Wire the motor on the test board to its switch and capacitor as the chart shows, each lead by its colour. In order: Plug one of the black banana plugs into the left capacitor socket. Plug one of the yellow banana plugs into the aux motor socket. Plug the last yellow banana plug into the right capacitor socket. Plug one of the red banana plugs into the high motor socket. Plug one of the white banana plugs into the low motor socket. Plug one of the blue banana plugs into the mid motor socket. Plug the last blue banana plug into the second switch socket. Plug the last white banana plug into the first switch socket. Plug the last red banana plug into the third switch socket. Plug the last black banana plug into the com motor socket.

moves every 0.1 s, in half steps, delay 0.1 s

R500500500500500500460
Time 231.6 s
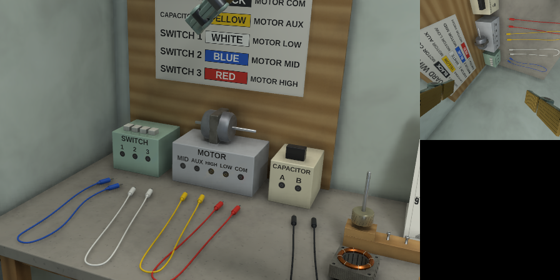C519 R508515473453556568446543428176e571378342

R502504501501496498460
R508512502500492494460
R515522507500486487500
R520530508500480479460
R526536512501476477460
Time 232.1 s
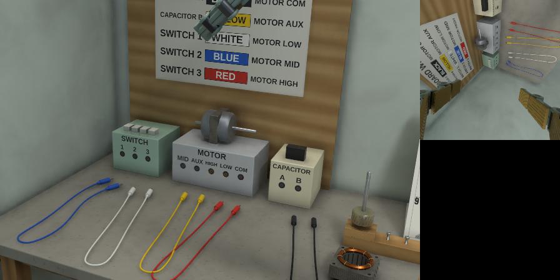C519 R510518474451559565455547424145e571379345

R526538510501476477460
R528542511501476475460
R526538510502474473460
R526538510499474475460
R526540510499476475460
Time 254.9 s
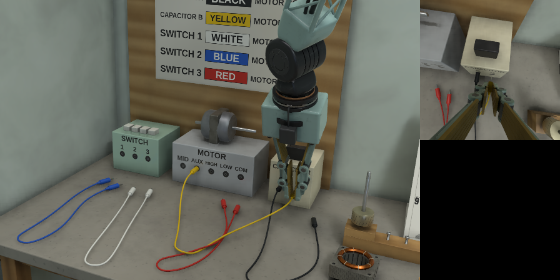C519 R553619504512595528592500462011e559447407

R503500509
R507500513
R507500513
R507500517
R507500519
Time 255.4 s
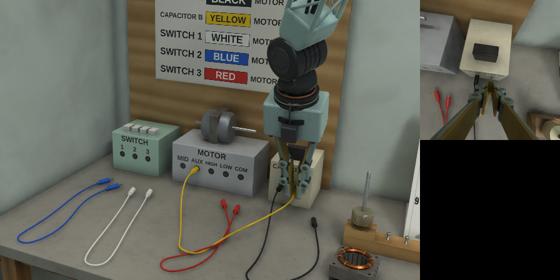C519 R554619506511595528592500462011e560448408

R507500519
R507500517
R504500514
hold
hold
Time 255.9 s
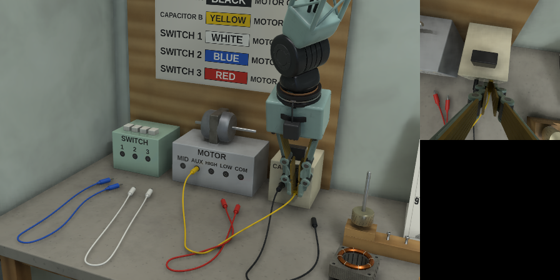C519 R555619508510596527592501462011e561449410

R500500506503500499514
R499500504500500500513
hold
hold
hold
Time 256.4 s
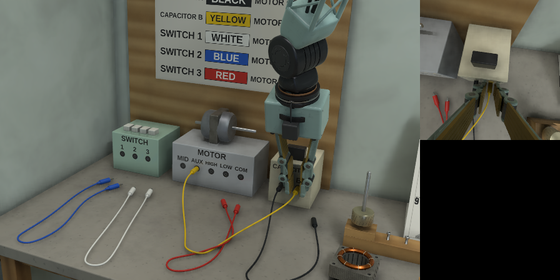C519 R555619509512595527592500461024e561449410

R500498500
R497486495
R493472489502498501500
R473464487502492501500
R449468490500484500500
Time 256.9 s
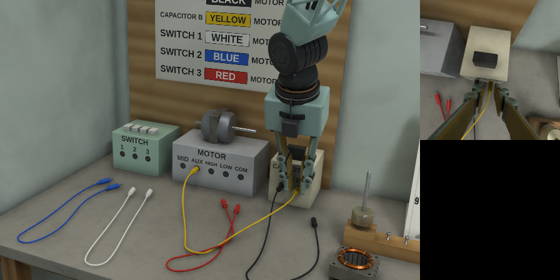C519 R554616508512595529592500462024e561447407

R425484500498476499500
R410500506498470499500
R405508508500468500500
R405508508501468503500
R408508507501468503500
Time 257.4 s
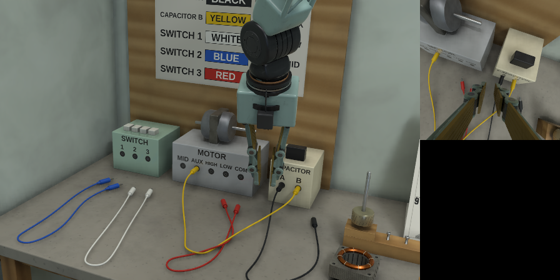C519 R534613507506595531599499484024e552446404

R414506507501470503500
R434502505501478504500
R459502504501486504500
R480504502501492504500
hold
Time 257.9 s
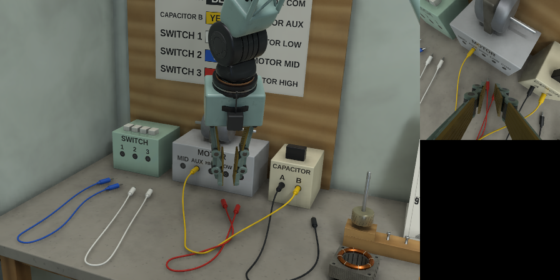C519 R514614509499595531600499506024e545449405

hold
hold
R499518502500496500496
R501538504500492500500
R500556506500490500500
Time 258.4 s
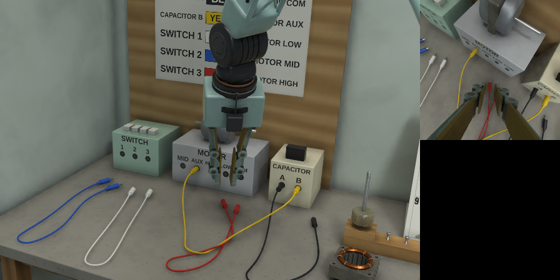C519 R514615509497595532600500509024e545450406

R503556505500490500500
R501552503500494500500
R500540500
R501522498
hold
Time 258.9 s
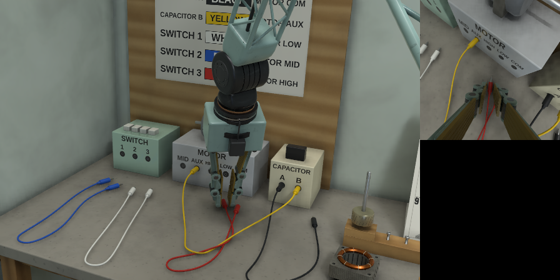C519 R514629510496595531599500515020e543458414

R500500500500498500490
R499500502500498500480
hold
R500500500
hold
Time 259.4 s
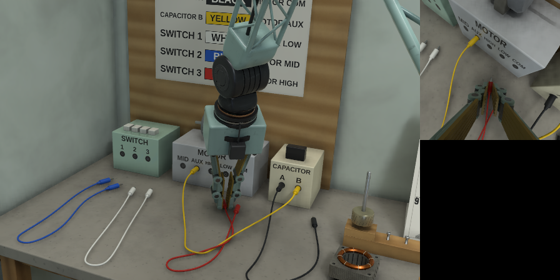C519 R514630510495595531599500516012e543458414

hold
R500498500500502500500
R500490500500506500500
R499478502500512500500
R497464503500522500500
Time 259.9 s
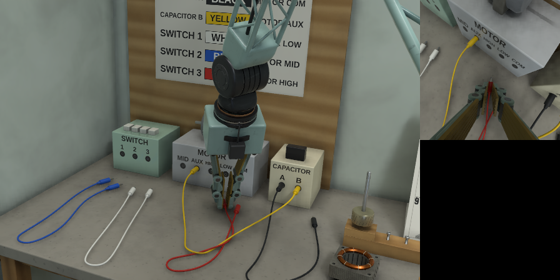C519 R514629510496595531599500514011e543457414

R492456506500530500500
R483462514501532498500
R471474525501532498500
R460486534499534497500
R455490538501534498500
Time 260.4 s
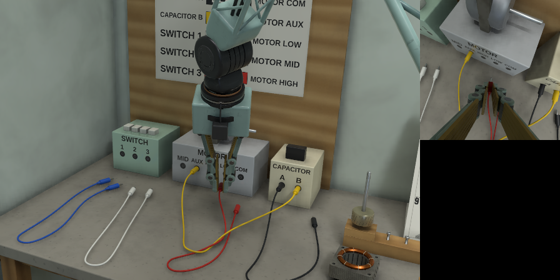C519 R510620513503595531599501488011e539455410

R459496538503532499500
R466498536504528501500
R481504534504516501500
R497508530502506501500
R503506518
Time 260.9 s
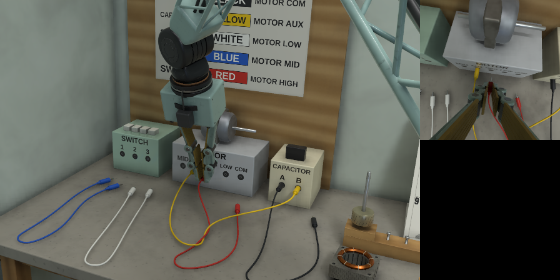C519 R501618523512595528592499462011e530465415

hold
R500498500
hold
hold
R503500505
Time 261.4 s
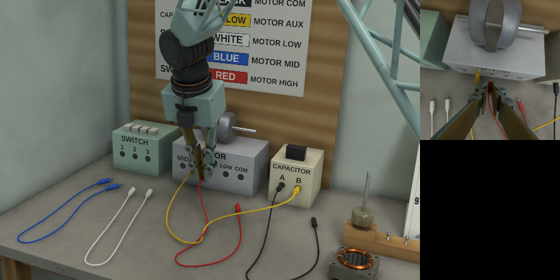C519 R501619525512595529592500461011e530466417

R505500510
R507500513
R506500514
R507500517
R507502517
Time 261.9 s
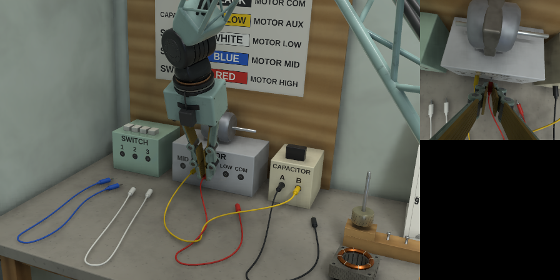C519 R502619527512595529592500461011e531467418

R507502517
R505502516
R504502514
hold
hold
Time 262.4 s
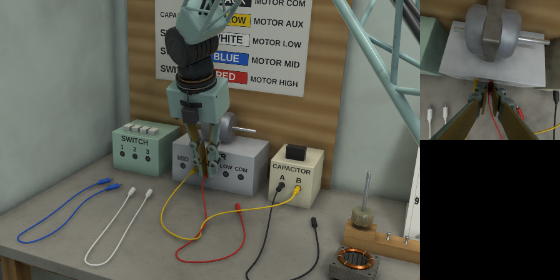C519 R503619530512595527592500461011e532469420

R503502505504500499515
R501500503503500499513
hold
R499502502
hold
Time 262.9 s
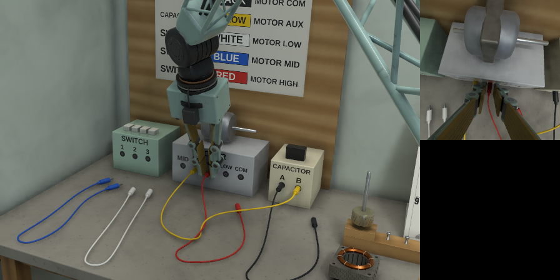C519 R504619530512595529592500461024e532468420

R497498501
R497484495
R489468488500498500500
R460464479500492500500
R430474476500486500500
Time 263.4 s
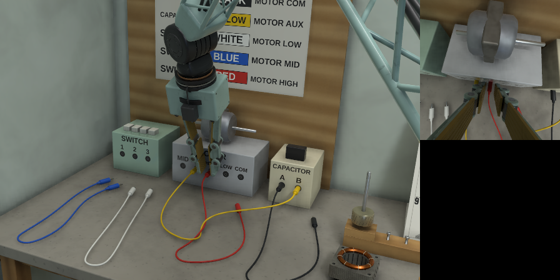C519 R502616529512595529592500462024e532466418

R407490475500484500500
R398502477500482500500
R397510481500480500500
R403506482502480501500
R425506485501484503500
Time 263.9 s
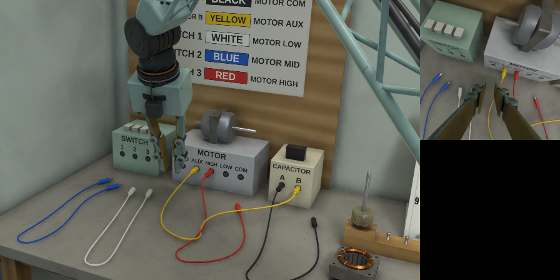C519 R478613523508595531597499477024e520466412

R451506489499488502500
R478502495
hold
hold
hold
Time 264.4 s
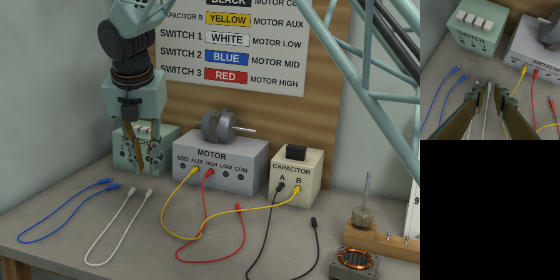C519 R466614520506595532599499485024e515468411

R499520502
R501540503
R501558504
R501556503
R501552503502498501500
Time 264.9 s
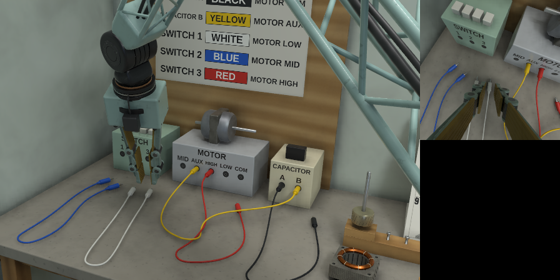C519 R467621521505595531599500485024e514472413

R502540501
R500520500
hold
R500502500500500500490
R500502500500500500476
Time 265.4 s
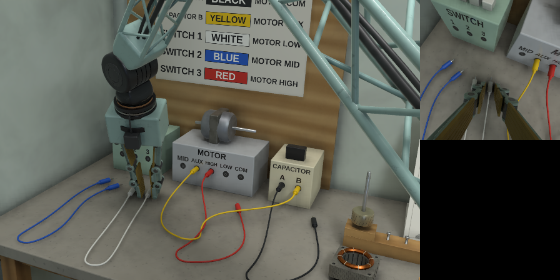C519 R467630521505595532599500486024e512476416

hold
hold
hold
hold
R500496500
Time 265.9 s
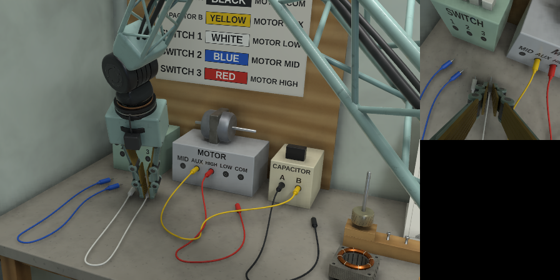C519 R467630521505595532599500486011e512476416

R500480500500502500500
R500458500500506500500
R504430499500510500500
R515416498498512499500
R551434497498514499500
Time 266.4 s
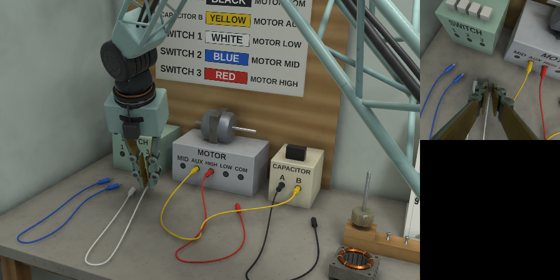C519 R467622521506594533598500482011e514472413

R589472496498514499500
R608496496500514500500
R609498492498514499500
R609498492499514497500
R606500495499514497500
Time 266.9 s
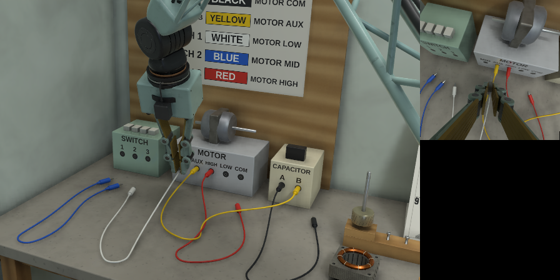C519 R489613520508595532595502470011e526461410

R586510499499512497500
R560524504497508497500
R533532508
R514532510
R502522507
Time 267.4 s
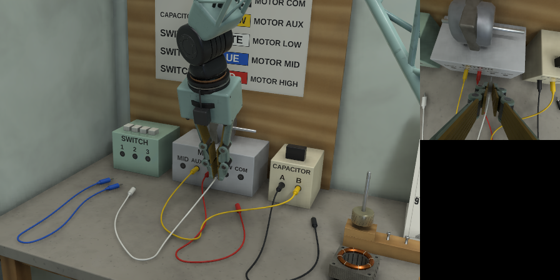C519 R510616520511595529592501462011e536460413

hold
R500498500
hold
hold
R503500505
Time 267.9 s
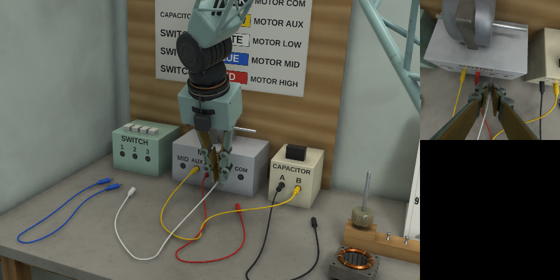C519 R510619521512595530592500462011e535461415

R505500510
R507500513
R506500514
R505500516
R507500517
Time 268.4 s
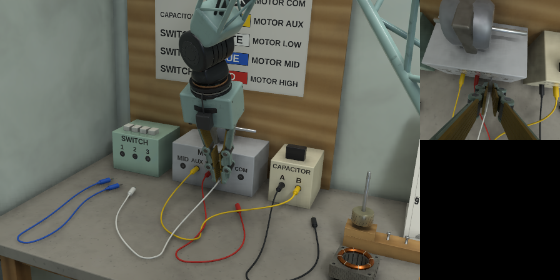C519 R511619524512595529592500462011e536463416

R507500517
R507502517
R504502514
hold
hold
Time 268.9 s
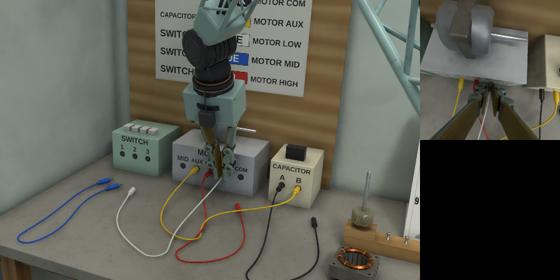C519 R512619526512595528592500462011e537464418

R501502504504500499514
R501500503503500499513
hold
hold
R499502502
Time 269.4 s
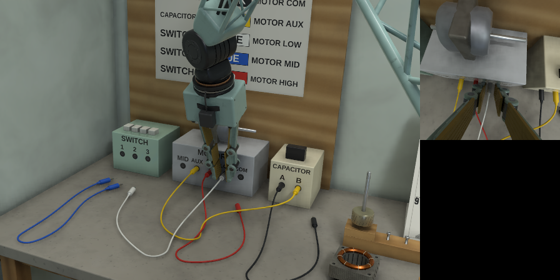C519 R513619527512595529592500461024e537464418

R498498499
R495484494
R489468488
R461464490500506500500
R430472495500512500500
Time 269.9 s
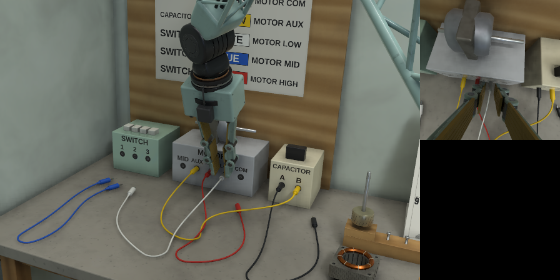C519 R511614525512595530592500461024e536462415

R408488501501518498500
R398498506501520498500
R392506510501520498500
R392506510502518501500
R392506510502518501500
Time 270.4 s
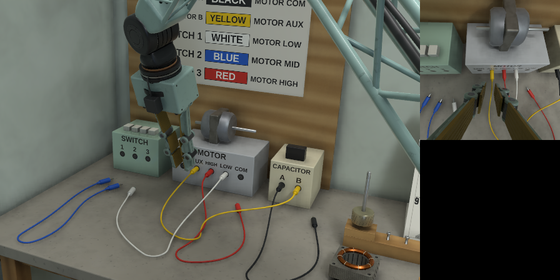C519 R485612526518595527584499446024e521469415

R394506511502518501500
R392508510502518501500
R395506509502518501500
R396508510504518501500
R403508510504516501500
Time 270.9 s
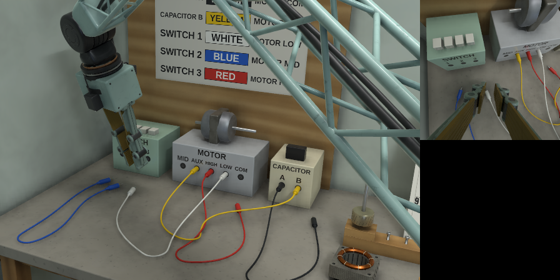C519 R455613528523594523573499432024e502488419

R424506508504512501500
R450506507502508501500
R478502504502504501500
R493504502
hold
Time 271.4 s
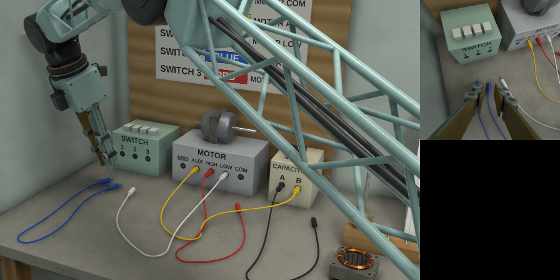C519 R441614529526594521566499425024e490505421

hold
R502518501
R504538501
R503556503500502500500
R501558503
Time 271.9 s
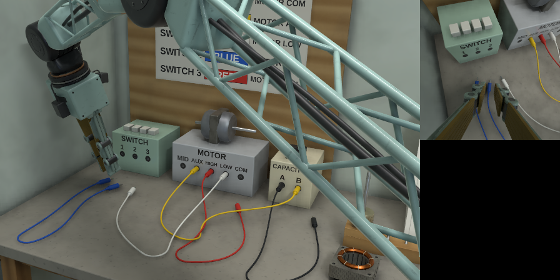C519 R441620529526594522566499425024e490506422

R501552503
R502540501
R500522500
hold
R501502498499500502490
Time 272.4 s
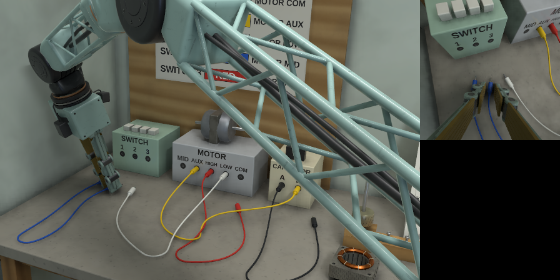C519 R441630530526594522566500425024e489511424

R500502500500500500476
hold
R498502499500500500500
hold
hold
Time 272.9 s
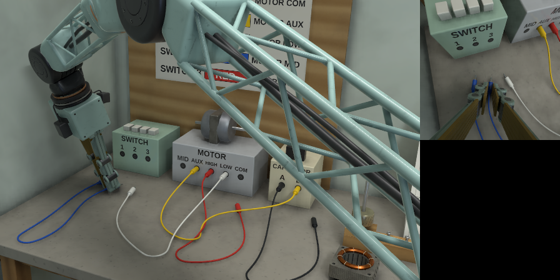C519 R441630530525594522566500425011e489511424

R500496500
R500482500500496500500
R504466499500490500500
R525452499500482500500
R552448500500474500500
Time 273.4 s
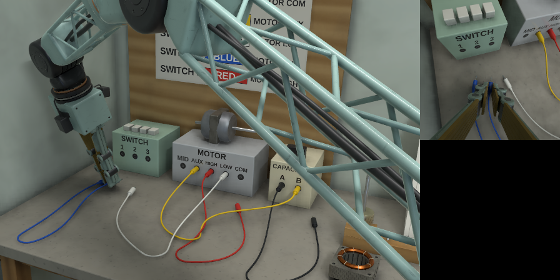C519 R442625530524594524570500428011e490508423

R580464500499472502500
R597482499497472501500
R603494498497474501500
R603490498497476501500
R596492500498476499500
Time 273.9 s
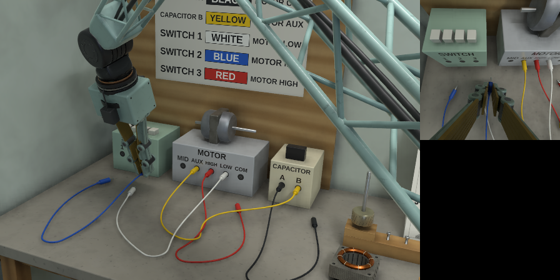C519 R466619530516594530586501449011e506483418

R583496503496478499500
R557502511497488497500
R534508519499496497500
R512508516
R503502505
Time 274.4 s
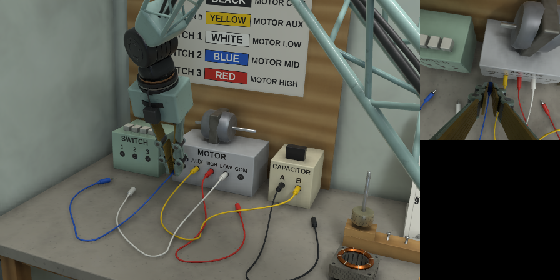C519 R482619533512594531592500462011e520475419

hold
hold
R503500505
R505500510
R506500514
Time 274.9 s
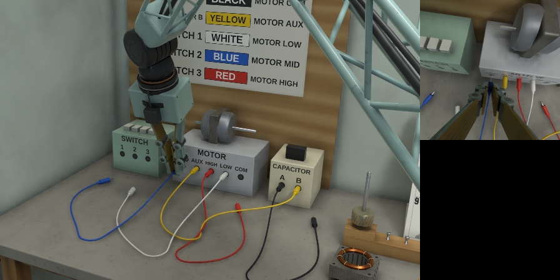C519 R483619533513594531592500461011e519475420

R506500514
R505500516
R507500517
R507500519
R507500517
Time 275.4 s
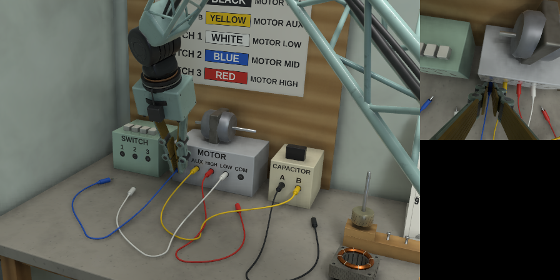C519 R484619537513594530592500461011e520478422

hold
hold
R503500505503500499514
R501500503503500499513
hold
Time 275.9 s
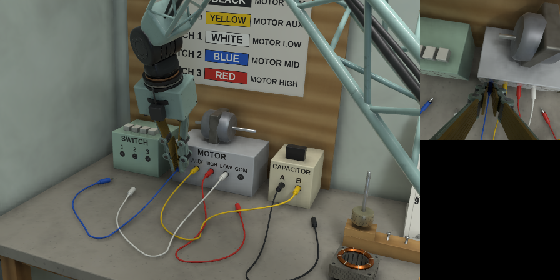C519 R484619538513594530592500462011e521478423

hold
hold
R499498502500500500500
R497482497
R488464490500502500500
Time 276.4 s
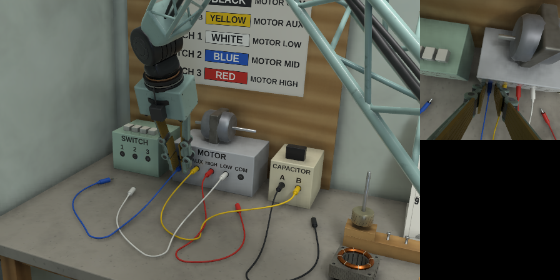C519 R485619538513594531592500461024e521478423

R456460486500510500500
R423474493499520502500
R402494499497528501500
R392502504497530501500
R387510507497532501500
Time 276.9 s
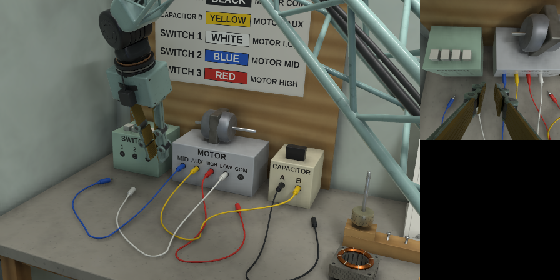C519 R468611536516595527585501447024e513481421

R389512507499532502500
R398510506501528503500
R408510507501524503500
R423508505501520503500
R439510506501516503500
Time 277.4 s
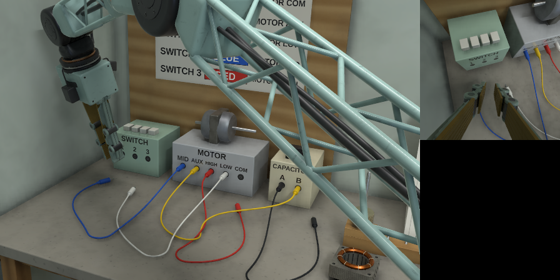C519 R440613537521596520567501426024e493509426

R461506503502510501500
R483504501
hold
hold
hold
